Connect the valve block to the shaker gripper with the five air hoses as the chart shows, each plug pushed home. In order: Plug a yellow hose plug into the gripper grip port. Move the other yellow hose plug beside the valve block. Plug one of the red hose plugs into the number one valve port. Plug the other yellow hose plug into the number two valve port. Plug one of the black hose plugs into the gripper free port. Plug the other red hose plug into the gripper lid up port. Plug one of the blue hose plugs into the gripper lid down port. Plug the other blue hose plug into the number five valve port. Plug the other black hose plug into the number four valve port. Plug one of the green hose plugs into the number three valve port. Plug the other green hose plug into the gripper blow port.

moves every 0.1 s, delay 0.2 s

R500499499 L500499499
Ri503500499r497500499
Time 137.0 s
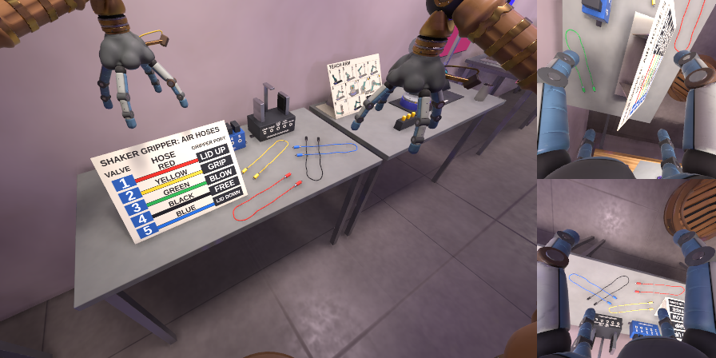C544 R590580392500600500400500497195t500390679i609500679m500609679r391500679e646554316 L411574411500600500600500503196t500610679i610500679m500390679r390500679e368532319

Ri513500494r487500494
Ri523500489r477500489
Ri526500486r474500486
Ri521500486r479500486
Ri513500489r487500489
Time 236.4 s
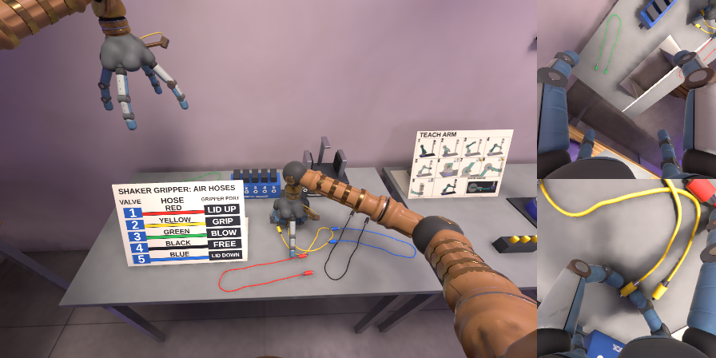C544 R523694388500600500400500500022t500479663i646500657m500521663r355500658e609624328 L411575411500600500600500503196t500610679i610500679m500390679r390500679e368533319

hold
hold
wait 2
R500499497t500502500m500498500
R500499496t500505500m500495500
hold
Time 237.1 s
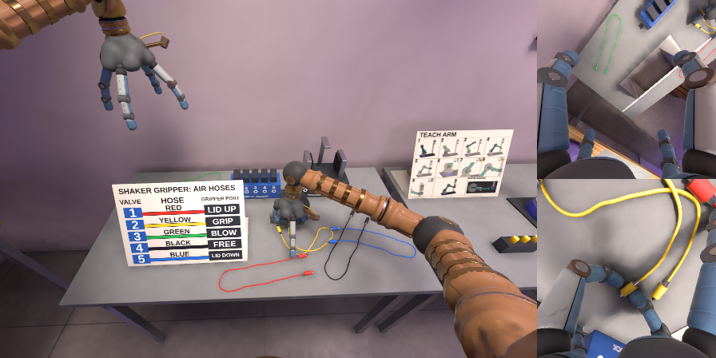C544 R524694388500600500400500501022t500479663i646500657m500521663r355500658e609624328 L411575411500600500600500503196t500610679i610500679m500390679r390500679e368533319

R501499499t500505500m500495500
Rt500505500m500495500
Rt500505500m500498500
Rt500501499i498500501m500497498r501500501
Rt500501497i493500506m500496496r506500505
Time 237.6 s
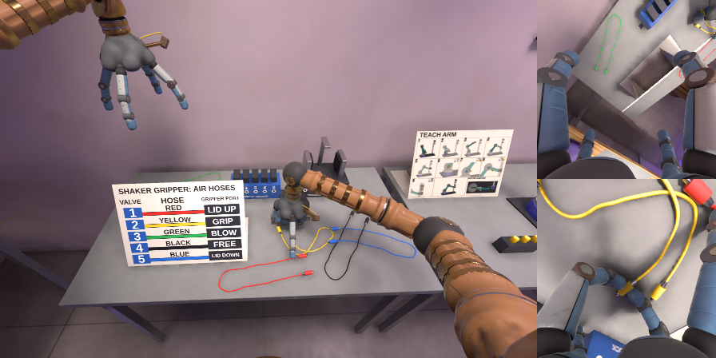C544 R523694387500600500400500501010t500486663i646500657m500515664r355500658e609624327 L411575411500600500600500503196t500610679i610500679m500390679r390500679e368532319

Ri492500506r508500506
Rt500504498i493500506m500495497r508500506
Ri492500506r508500506
hold
R501499499i492500505r507500505
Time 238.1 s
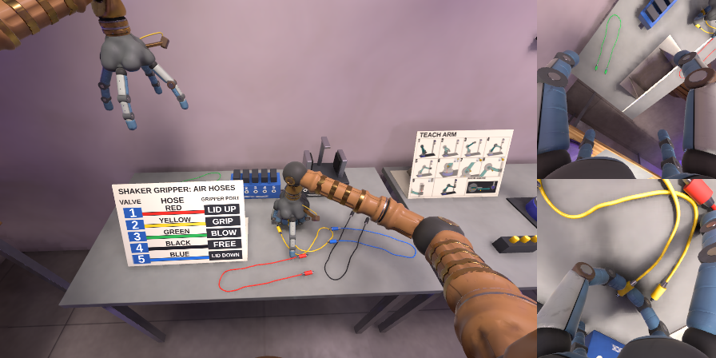C544 R523694387500600500400500501010t500486663i638500663m500515662r362500663e609624327 L411575411500600500600500503196t500610679i610500679m500390679r390500679e368533319

R501497498i492500505r508500505
R501495498i492500505m500494497r508500505
R501491499
R501487499502500500500
R501486499503500500500
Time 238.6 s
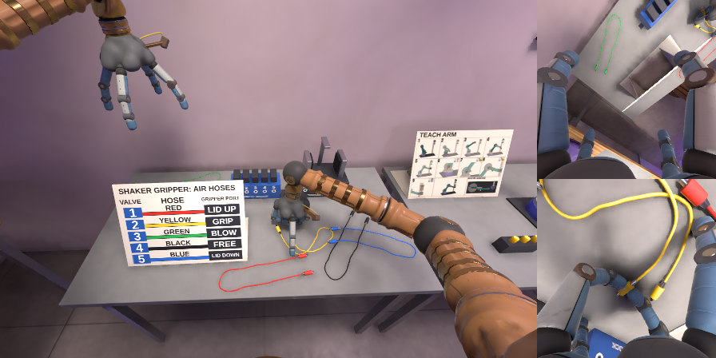C544 R523692387500600500400500501009t500486663i630500669m500515663r370500669e610624327 L411575411500600500600500503196t500610679i610500679m500390679r390500679e368533319

R502486500503500500500
R503486502503500500500
R502487503504500500500
R502490503503500500500
R503492502502500500500
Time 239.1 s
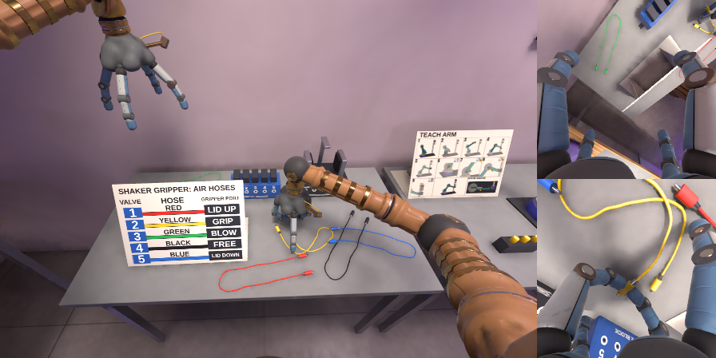C544 R524685388500600505400500501009t500486663i627500671m500515664r372500671e612622328 L411575411500600500600500503196t500610679i610500679m500390679r390500679e368532319

hold
hold
hold
R500498506506500501500
R501496513512500501500
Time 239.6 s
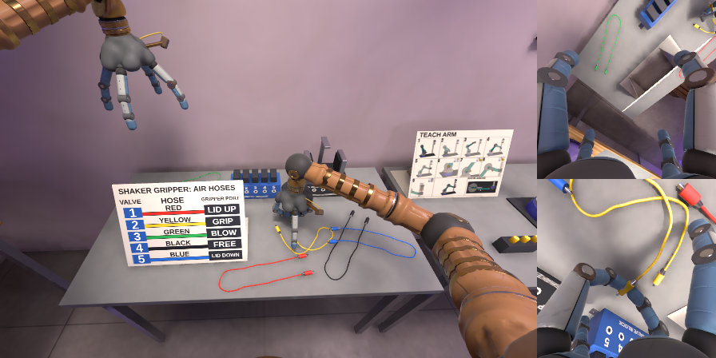C544 R525682389500600508400500501009t500486663i627500671m500515664r372500671e613621328 L411575411500600500600500503196t500610679i610500679m500390679r390500679e368533319

R501496514514500500500
R500497513513500500500e505499497
R500498507508500500500
hold
hold
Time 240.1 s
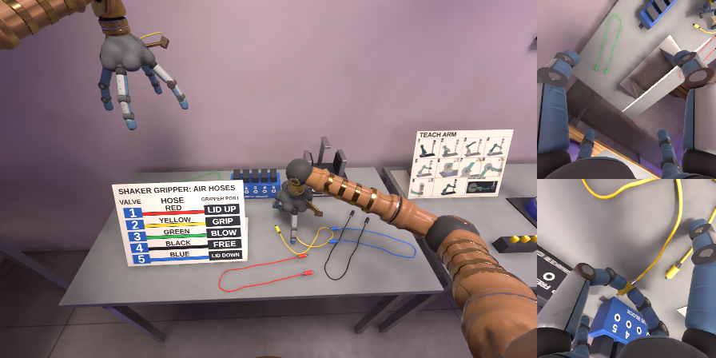C544 R525681396500596527400500501009t500486663i627500671m500515664r372500671e615621326 L411575411500600500600500503196t500610679i610500679m500390679r390500679e368533319

hold
hold
hold
hold
hold
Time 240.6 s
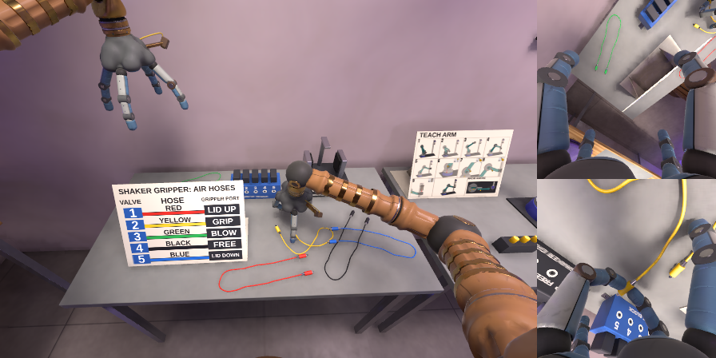C544 R525681397500596529400500501009t500486663i627500671m500515664r372500671e616621325 L411575411500600500600500503196t500610679i610500679m500390679r390500679e368533319

R501500499
R501501499
R501502499
R502502499
R502501500
R501501500
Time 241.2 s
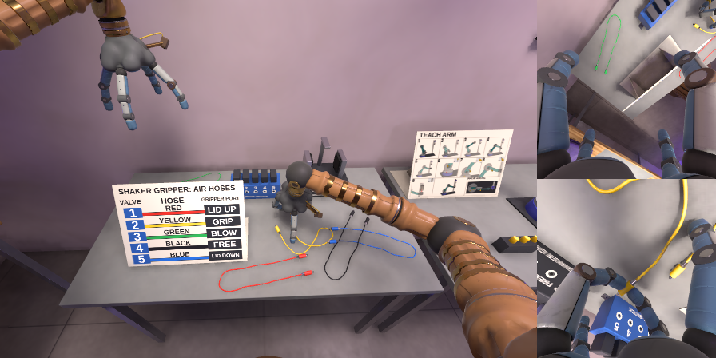C544 R525681397500596529400500501009t500486663i627500671m500515664r372500671e616621325 L411575411500600500600500503196t500610679i610500679m500390679r390500679e368533319

R501501499501499501500
R501501499
R501500499500500500500
hold
hold
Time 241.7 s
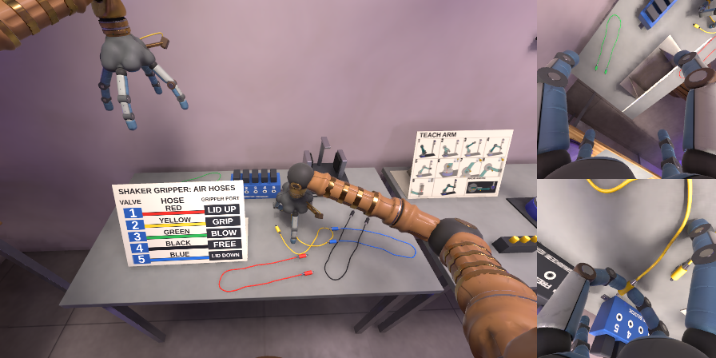C544 R525682397499595530400499500009t500486663i627500671m500515664r372500671e617622324 L411575411500600500600500503196t500610679i610500679m500390679r390500679e368533319

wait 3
R501500499
hold
R501501500
R500502500
R500503499
R500503499
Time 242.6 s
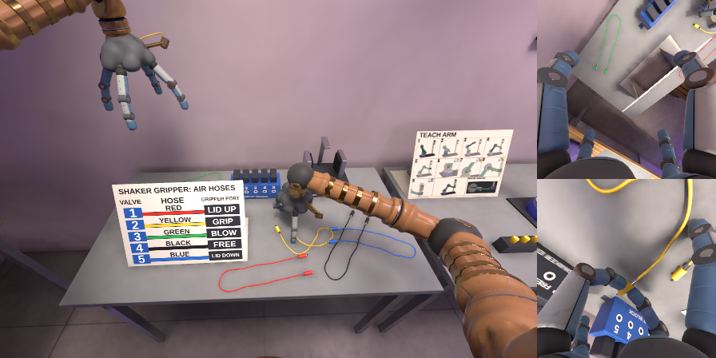C544 R525683397499596529400499500009t500486663i627500671m500515664r372500671e616622324 L411575411500600500600500503196t500610679i610500679m500390679r390500679e368533319

R500504500
R500505500502500499500
R501499499500500500500
R501499498502500500500
hold
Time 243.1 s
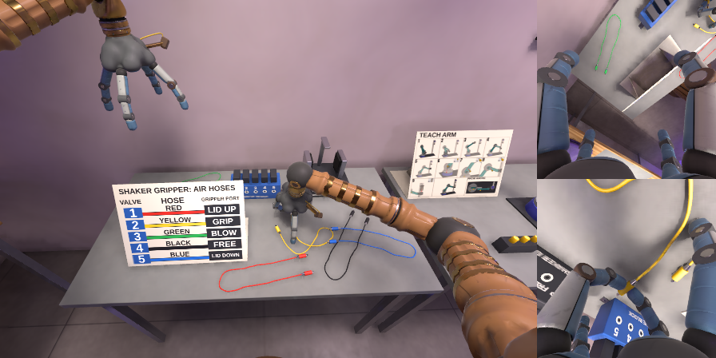C544 R525684398500596527400500500009t500486663i628500670m500515664r372500671e615622325 L411575411500600500600500503196t500610679i610500679m500390679r390500679e368533319

hold
hold
hold
R500500499
R500500500502500500500
